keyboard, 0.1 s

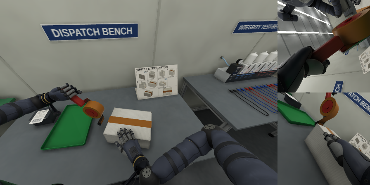R -66 583 185, -21 92 34, -48 -40 78, 30, tips 55 104 74, 27 144 97, 5 154 102, -17 144 97, -40 123 85. L -334 325 415, 62 -8 78, -72 33 61, 0, tips 35 -64 103, 19 -35 73, 6 -34 71, -9 -30 67, -20 -30 65. Base. Head 7 41. Camera 1414, 0 66 75, 100 0 0

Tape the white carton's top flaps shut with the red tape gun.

R> x15 index 0 -1 0 middle -1 1 -1 L> a1 middle 0 0 1
